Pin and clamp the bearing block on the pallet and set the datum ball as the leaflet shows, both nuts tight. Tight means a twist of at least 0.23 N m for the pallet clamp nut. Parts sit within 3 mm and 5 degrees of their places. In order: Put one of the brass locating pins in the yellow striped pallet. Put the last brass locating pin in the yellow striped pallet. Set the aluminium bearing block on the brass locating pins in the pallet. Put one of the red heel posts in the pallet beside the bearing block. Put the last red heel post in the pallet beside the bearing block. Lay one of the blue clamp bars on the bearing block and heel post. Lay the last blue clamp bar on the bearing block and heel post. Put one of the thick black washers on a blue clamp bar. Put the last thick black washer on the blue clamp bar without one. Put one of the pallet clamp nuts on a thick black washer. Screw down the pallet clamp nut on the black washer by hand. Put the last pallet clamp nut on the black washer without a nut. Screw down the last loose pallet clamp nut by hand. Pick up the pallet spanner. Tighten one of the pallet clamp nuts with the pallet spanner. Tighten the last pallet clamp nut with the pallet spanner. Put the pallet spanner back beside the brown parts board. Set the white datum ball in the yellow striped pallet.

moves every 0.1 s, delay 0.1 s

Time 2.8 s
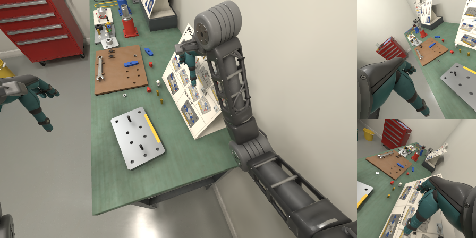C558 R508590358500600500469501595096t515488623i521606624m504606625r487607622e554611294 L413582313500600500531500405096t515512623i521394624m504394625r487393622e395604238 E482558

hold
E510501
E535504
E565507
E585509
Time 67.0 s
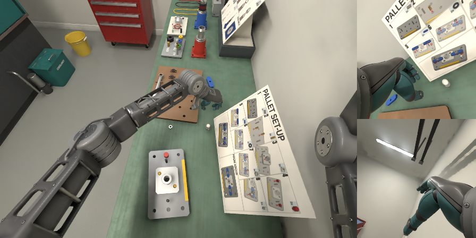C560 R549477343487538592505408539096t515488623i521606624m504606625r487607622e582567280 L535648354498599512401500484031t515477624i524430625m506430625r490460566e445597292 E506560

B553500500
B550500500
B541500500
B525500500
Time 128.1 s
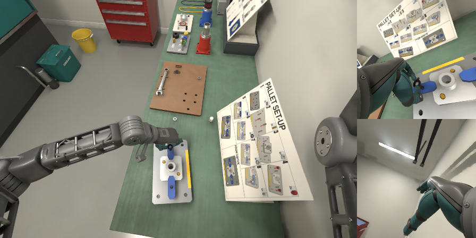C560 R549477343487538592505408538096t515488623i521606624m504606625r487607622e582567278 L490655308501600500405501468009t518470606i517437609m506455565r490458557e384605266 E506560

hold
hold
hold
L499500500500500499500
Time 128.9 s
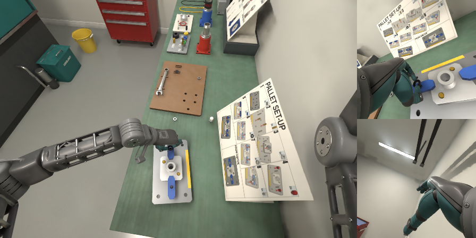C560 R549477343487538592505408538096t515488623i521606624m504606625r487607622e582567278 L490657308506600499405506468009t518470606i517437609m506455565r490458557e383606264 E506560

L499503500499500497500
L500504500
L500505499
L500505500
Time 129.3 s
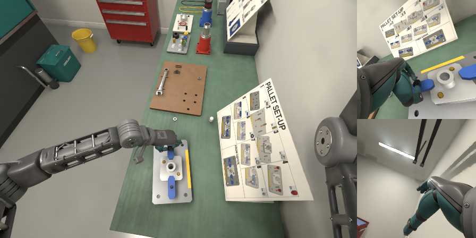C560 R549477343487538592505408538096t515488623i521606624m504606625r487607622e582567278 L490658308509600499406508468009t518470606i517437609m506455565r490458557e382606263 E506560

L500505500
L500505500t500499499i501506497
L500505500
L500505500
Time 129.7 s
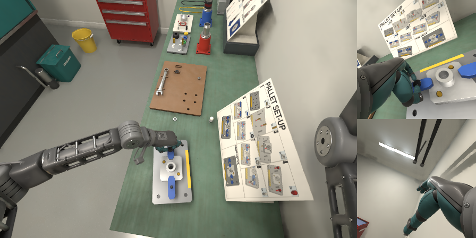C560 R549477343487538592505408538096t515488623i521606624m504606625r487607622e582567278 L490660308509600499406508468009t518470606i518437609m506455565r490458557e383607263 E506560

hold
hold
hold
Li501503499
Lt499500500i500501500
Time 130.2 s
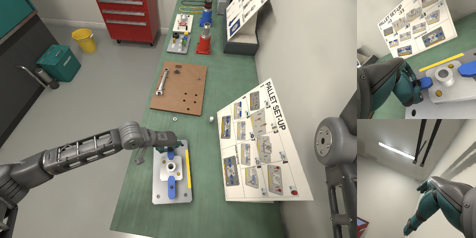C560 R549477343487538592505408538096t515488623i521606624m504606625r487607622e582567278 L490661308509600499406508468009t518470606i518437609m506455565r490458557e383607263 E506560

Lt500502500i500498500
Lt500505500i499495500
Lt500508500i499491499m500501502r500501502
Lt499505500m500501505r500501505
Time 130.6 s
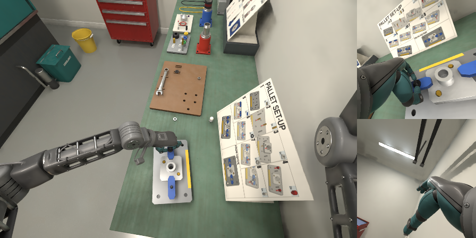C560 R549477343487538592505408538096t515488623i521606624m504606625r487607622e582567278 L490661308509600499406508468014t518474606i517433609m506455565r490458558e383607263 E506560

Lm500500506r500501506
Li500499500m500500506r500501505
L500497500m500500504r500501503
L500493500i500501500m500500503r500500502
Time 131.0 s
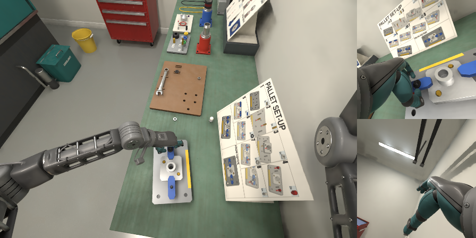C560 R549477343487538592505408538096t515488623i521606624m504606625r487607622e582567278 L490661308509600499406508468020t517477606i517428608m506456572r490460564e383607263 E506560

L500487501
L500482503500499500500r500500501
L499479511500496500500
L498478522500490500500
